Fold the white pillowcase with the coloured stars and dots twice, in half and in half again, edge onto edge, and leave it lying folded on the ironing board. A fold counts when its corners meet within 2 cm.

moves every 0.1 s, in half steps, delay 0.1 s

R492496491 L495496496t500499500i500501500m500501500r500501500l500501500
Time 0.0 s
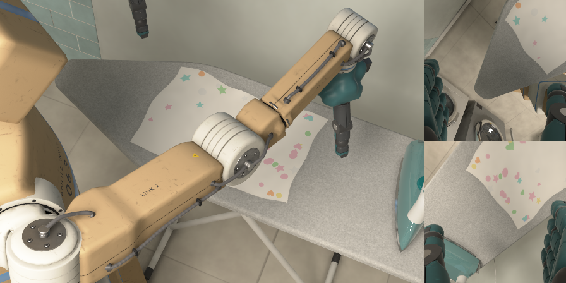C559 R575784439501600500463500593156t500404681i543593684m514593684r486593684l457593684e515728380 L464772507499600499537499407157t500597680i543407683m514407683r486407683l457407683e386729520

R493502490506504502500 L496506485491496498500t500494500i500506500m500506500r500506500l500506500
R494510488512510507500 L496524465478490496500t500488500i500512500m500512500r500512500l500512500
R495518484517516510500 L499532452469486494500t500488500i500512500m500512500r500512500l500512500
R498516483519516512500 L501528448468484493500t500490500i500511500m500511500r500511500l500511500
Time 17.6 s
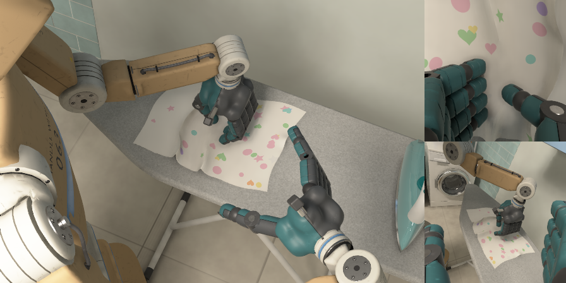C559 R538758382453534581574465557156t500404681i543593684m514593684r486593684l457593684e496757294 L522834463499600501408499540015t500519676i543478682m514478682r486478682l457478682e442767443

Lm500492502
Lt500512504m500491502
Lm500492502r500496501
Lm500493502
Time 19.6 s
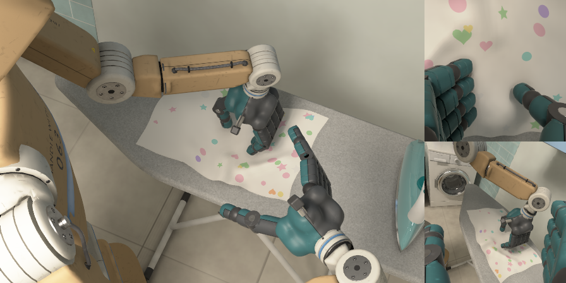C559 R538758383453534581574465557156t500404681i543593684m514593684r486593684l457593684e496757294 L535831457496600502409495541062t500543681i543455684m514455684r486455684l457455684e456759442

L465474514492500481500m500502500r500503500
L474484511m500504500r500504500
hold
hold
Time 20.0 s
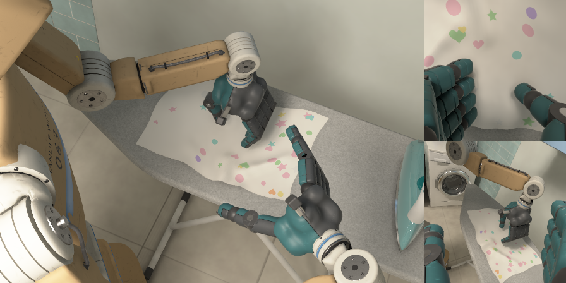C559 R537758383453534581574465557156t500404681i543593684m514593684r486593684l457593684e496757294 L531828459504600498409505541061t500544681i543458684m514458684r486458684l457458684e447764442

hold
hold
hold
L492494501
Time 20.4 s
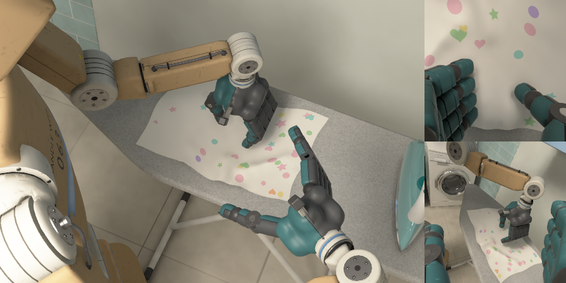C559 R538758382453534581574465558156t500404681i543593684m514593684r486593684l457593684e496757294 L532828459504600498409504541060t500544681i543458684m514458684r486458684l457458684e447764442

hold
hold
hold
hold
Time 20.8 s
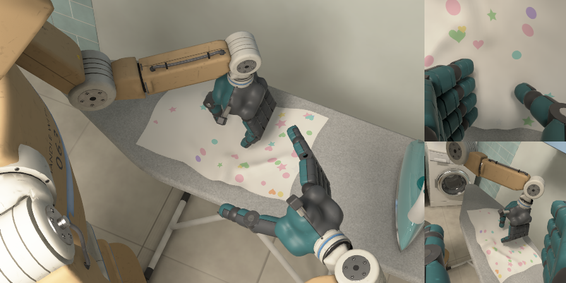C559 R538758382453534581574465557156t500404681i543593684m514593684r486593684l457593684e496757294 L531828459504600498409504541060t500544681i543458684m514458684r486458684l457458684e447764442

L497512500
L496526499500500497500
L494526501
L496516502
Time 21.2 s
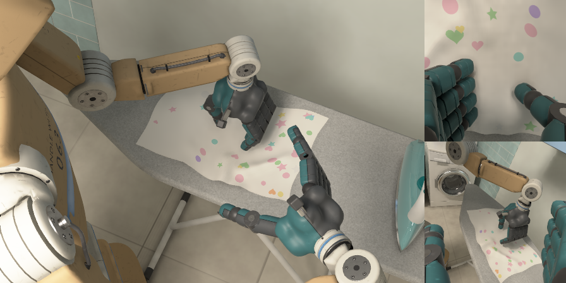C559 R538758382453534581574465557156t500404681i543593684m514593684r486593684l457593684e496757294 L531832458504600498409505541060t500544681i543458684m514458684r486458684l457458684e447764442

L497510500
L497510500
hold
hold
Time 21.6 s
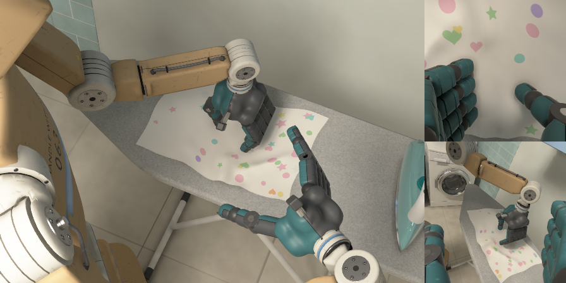C559 R537758382453534581574465557156t500404681i543593684m514593684r486593684l457593684e496757294 L531833458504600499409504541061t500545680i543458684m514458684r486458684l457458684e447764442

L493510502t500497500i500503500m500503500r500503500l500503500
L492508504t500496500i500502500m500502500r500502500l500502500
L489508504496500495500t500498500i500502500m500502500r500502500l500502500
L489508504t500496501i500505500m500505500r500505500l500505500
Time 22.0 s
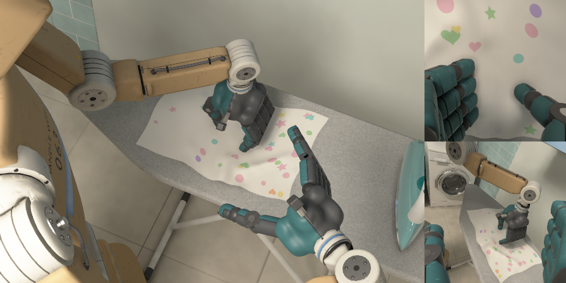C559 R538758382453534581574465557156t500404681i543593684m514593684r486593684l457593684e496757295 L531833459504600499409504540057t500543680i543460684m514460684r486460684l457460684e447764442

L489508504t500496501i500505500m500505500r500505500l500505500
L489508504t500496501i500505500m500505500r500505500l500505500
L489508504t500496501i500505500m500505500r500505500l500505500
L489508504496500495500t500496501i500505500m500505500r500505500l500505500
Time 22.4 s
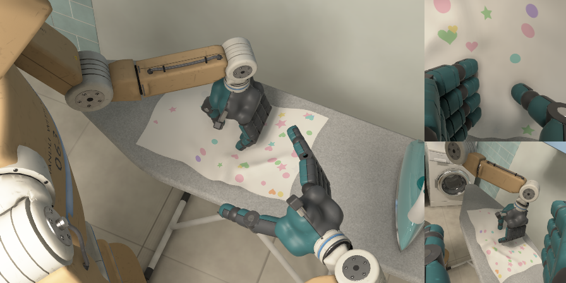C559 R538758382453534581574465557156t500404681i543593684m514593684r486593684l457593684e496757295 L529833459504600498409505540048t500538680i543465684m514465684r486465684l457465684e446765443

L489508504t500496501i500505500m500505500r500505500l500505500
L489510504t500496501i500505500m500505500r500505500l500505500
L489510504t500496500i500505500m500505500r500505500l500505500
L489510504498500496500t500496500i500505500m500505500r500505500l500505500
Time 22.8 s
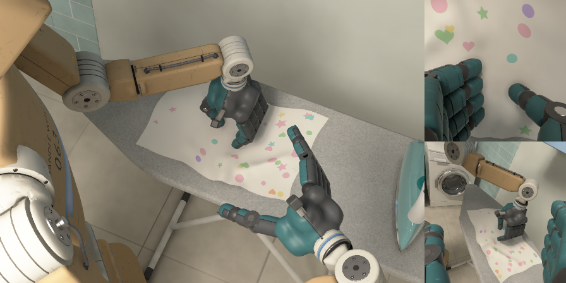C559 R537758382453534581574465557156t500404681i543593684m514593684r486593684l457593684e496757295 L528833460505600498409506540037t500534680i543471684m514471684r486471684l457471684e444766443

L489510504498500493500t500496501i500505500m500505500r500505500l500505500
L489510504t500497501i500505500m500505500r500505500l500505500
L489510504496502495500t500497501i500504500m500504500r500504500l500504500
L489510504496502495500t500495501i500505500m500505500r500505500l500505500
